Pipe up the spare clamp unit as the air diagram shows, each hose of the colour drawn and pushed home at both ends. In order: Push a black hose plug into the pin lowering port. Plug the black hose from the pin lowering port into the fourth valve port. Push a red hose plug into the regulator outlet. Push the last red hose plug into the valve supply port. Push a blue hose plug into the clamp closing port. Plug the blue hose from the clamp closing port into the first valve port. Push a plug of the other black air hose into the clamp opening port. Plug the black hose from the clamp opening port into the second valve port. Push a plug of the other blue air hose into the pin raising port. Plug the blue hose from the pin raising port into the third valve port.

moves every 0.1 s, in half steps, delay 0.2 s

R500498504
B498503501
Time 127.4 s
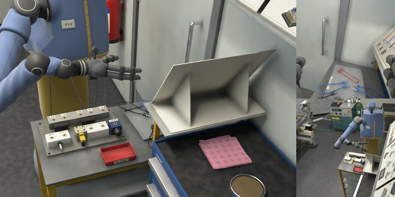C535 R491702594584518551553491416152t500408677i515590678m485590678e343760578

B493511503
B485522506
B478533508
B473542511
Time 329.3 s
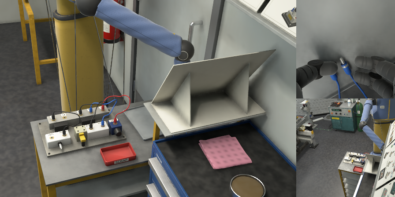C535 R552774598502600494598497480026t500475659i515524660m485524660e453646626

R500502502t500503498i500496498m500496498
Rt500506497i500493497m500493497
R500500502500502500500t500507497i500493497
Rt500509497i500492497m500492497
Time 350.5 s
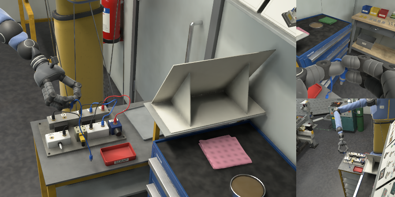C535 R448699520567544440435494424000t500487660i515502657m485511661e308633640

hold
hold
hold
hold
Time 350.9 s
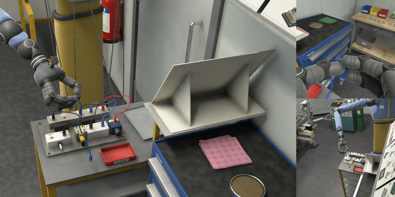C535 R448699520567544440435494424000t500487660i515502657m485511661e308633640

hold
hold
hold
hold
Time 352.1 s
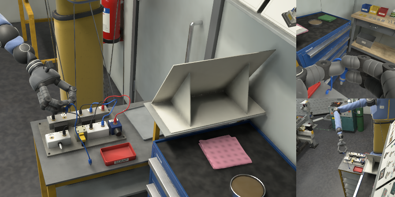C535 R443704521567544440435494424000t500487660i515502657m485511661e306634641

R466526550496500496500
R466532548492500494500
R466538546490498492500t500511493m500488494
R468542541488498491500
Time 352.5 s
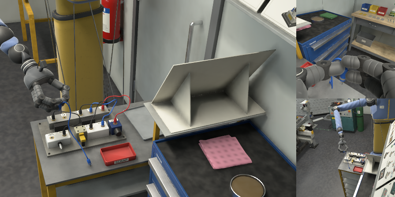C535 R435710531567543439435494424000t500487660i515502657m485511661e298631647

R475550535485498489500t500513492i500497499m500487494
R481558529483498487500t500514490i500496497m500485492
R485562523483498487500t500516489i500494497m500484492
R487564521483500489500t500518487i500494496m500482490e527550485
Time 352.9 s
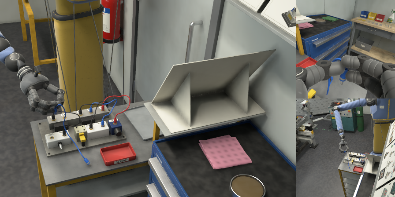C535 R429721539570532437436491424000t500488660i515501657m485511662e295632651

R487562519483500489500t500519486i500493496m500481489e529552485
R487560523483500489500
R483558527488500491500
R481558529490500494500t500519486
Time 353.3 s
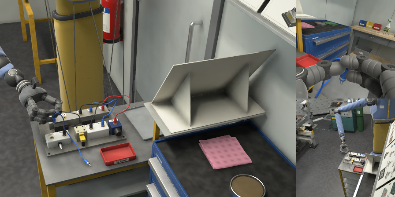C535 R425734543573519434436488425000t500488660i515499656m485511662e298641649

R481556527t500518487m500481490
R487556525
R489548519t500515490i500497498m500483492
R495538512t500512492i500499500m500486494
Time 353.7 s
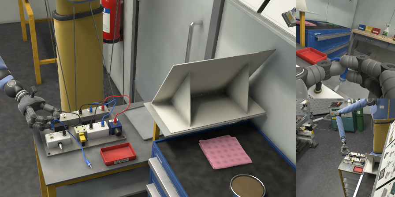C535 R421747548574513434435485425000t500488660i515499657m485511662e302650649

R496520506t500510493i500501500m500487494
R500504504t500511493
hold
hold
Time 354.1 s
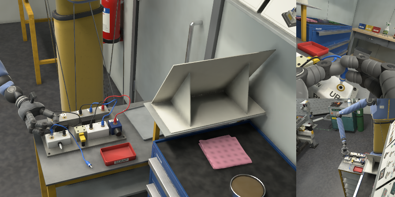C535 R420754550574513434435485425000t500488661i515500657m485511662e304656649

hold
R496498506498500502500
R494502508496500504500
R496504506496500504500e510504494
R502506502e512508493
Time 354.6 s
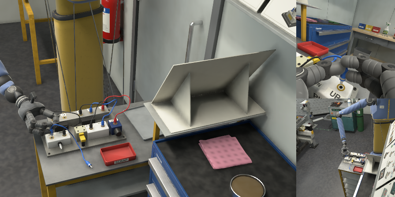C535 R420754550574513434435485425000t500488661i515501657m485511662e304656649

R504504498
R502508502
R500504502
R500506504
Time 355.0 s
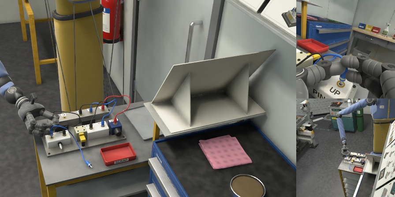C535 R420756550573514433436482426000t500488661i515501657m485511662e305656648

R498512504t500512491i500498499m500486493
R498518504t500514490i500496498m500484492
R498520504t500516489i500495497m500483491
R498520506t500517488i500494497m500482490
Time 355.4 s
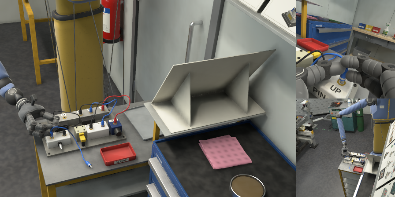C535 R420758550573513433436482426000t500488661i515501657m485511662e306658648

R500518504t500519486i500493496m500480489
R502512502i500492495
R500504502
R500496504
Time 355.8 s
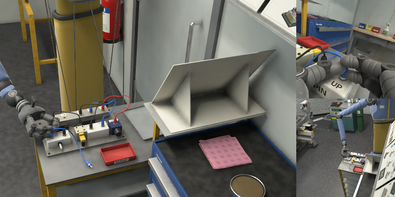C535 R420760550573513433436482426000t500488661i515500657m485511662e307660648

hold
hold
hold
Rm500481489
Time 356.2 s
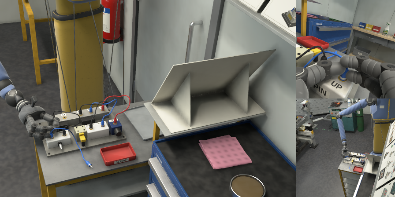C535 R420760550573514433436482426000t500488661i515500657m485511662e306659648

R500496502t500514489i500498497m500485491
Rt500501495i500511501m500498495
Rt500489498i500516502m500510498
Rt500486499i500522504m500512499
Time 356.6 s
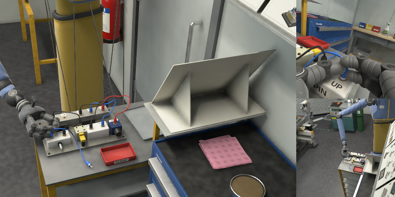C535 R420760550573514433436482426000t500488661i515500657m485511662e306659648

Rt500487500i500522504m500513500
Rt500494500i500514502m500506500
Rt500499500i500504501
Rt500501500i500499500
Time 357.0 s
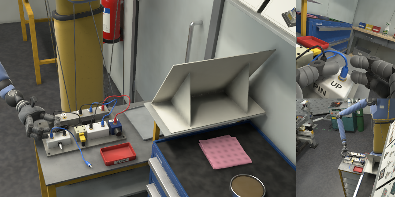C535 R420760550573514433436482426022t500476659i515520660m485522660e306659648

hold
Ri500498500
R500496504
R498496504
R494494508
R491490512t500497500i500503500m500502500
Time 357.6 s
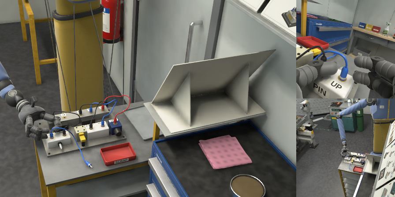C535 R420760550573514433436482426026t500475659i515524660m485524660e306659648

R485480517t500493500i500507500m500507500
R479470521
R479456521
R485444517
